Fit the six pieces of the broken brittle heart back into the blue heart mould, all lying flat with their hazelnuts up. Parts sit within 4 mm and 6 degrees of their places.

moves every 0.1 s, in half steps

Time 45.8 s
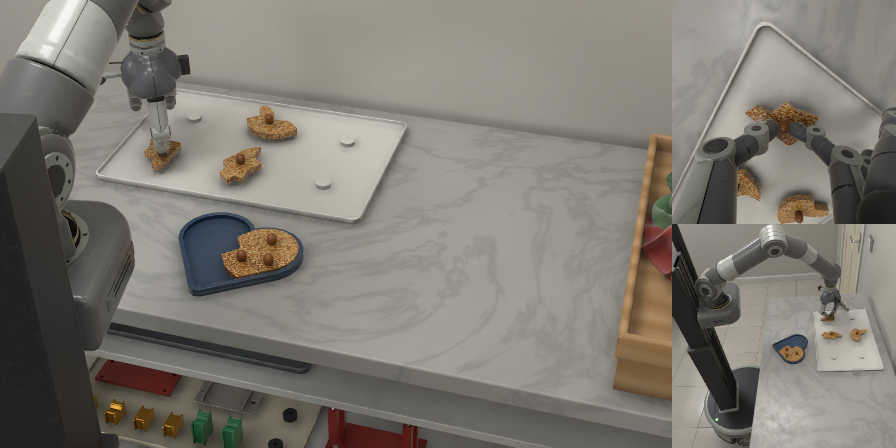C537 R416754662500600500478500598010t500482675i530617664m500516677r470612668e434622588

R499470498t500510497i500492506r500498501
R499462498i500492505
R499464498i500496502r500499500
R498474501i500497502m500487495r500495503
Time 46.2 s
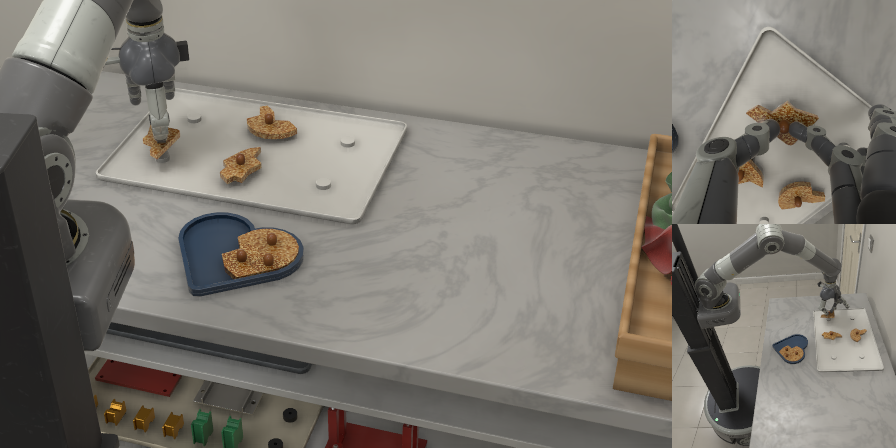C537 R416747661500600500478500598010t500483676i530607671m500516677r470609669e434617585

R498488501i500494503r500493504
Rr500493504
hold
Ri500496502r500496502
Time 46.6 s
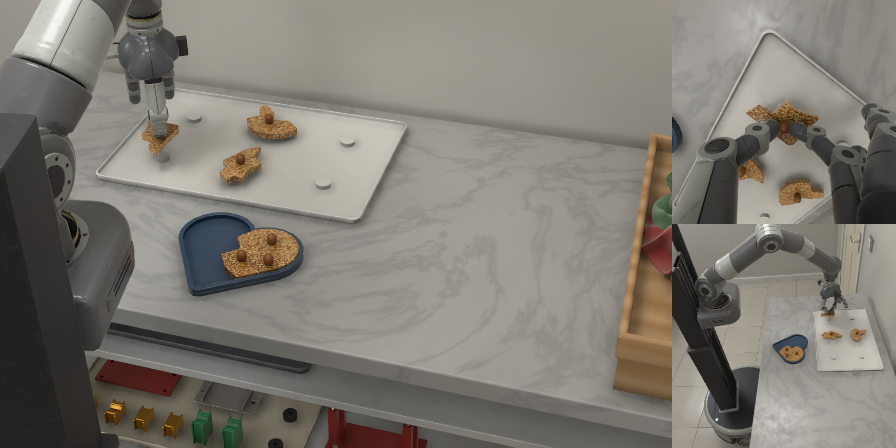C537 R416745662500600500478500598010t500483676i530601674m500516677r470601674e434617585

R499498498i500495502r500496502
R502496495500502500500
R506494487500510500500
R513494467500528500500i500498501r500498501
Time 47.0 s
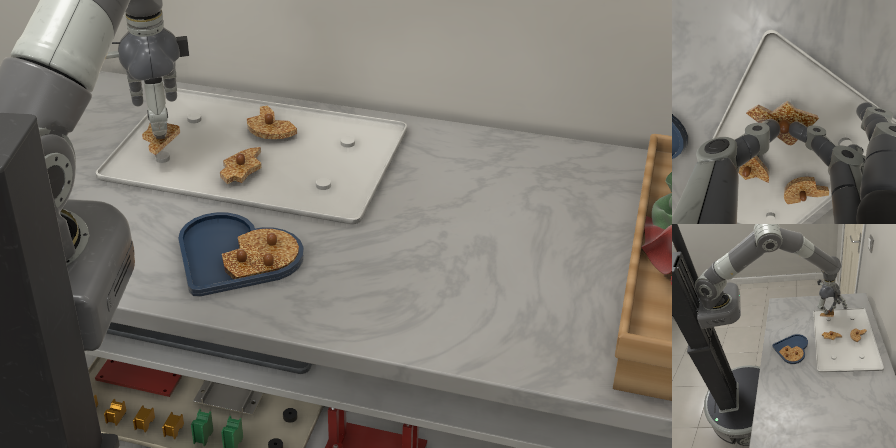C537 R416745660500600500481500598010t500483676i530596676m500516677r470598675e434615584

R518494443500548500500
R524496421498566501500
R529498406498578501500e501448450
R531498399498586501500
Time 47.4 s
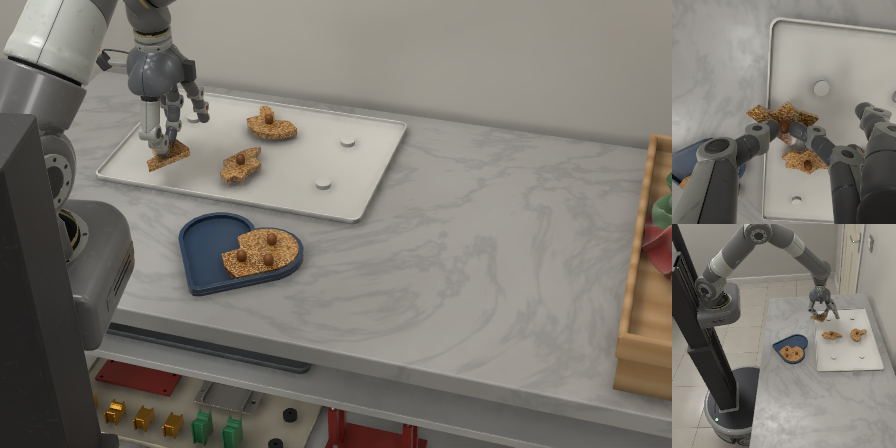C537 R421744644500600500528500596010t500483676i530595676m500516677r470597676e433606575

R531498395499588503500
R530498397499588503500
R532500397496588501500
R532500397496588501500
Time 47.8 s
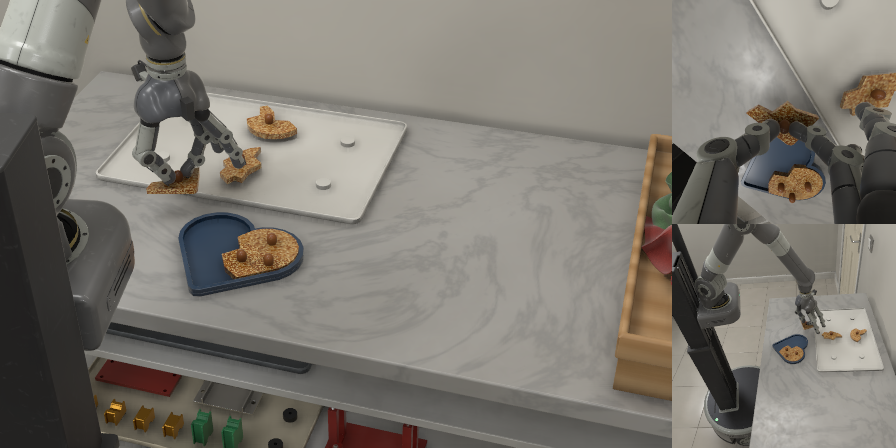C537 R429744618498600499587502550010t500483676i530594676m500516677r470597676e430595563

R533500399498588501500
R534500396498588501500
R534502396499586503500
R532506397501586502500
